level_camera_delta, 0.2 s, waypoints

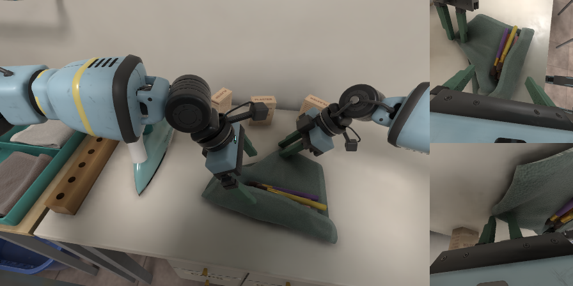R 191 442 369, -56 82 10, -15 2 -99, 25. L 75 376 244, 55 83 -8, -15 0 -99, 110. Base. Head 9 49. Camera 1281, 0 75 66, 100 0 0

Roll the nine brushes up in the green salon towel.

R501502503501500499505 L500500500 B500500500 E501500
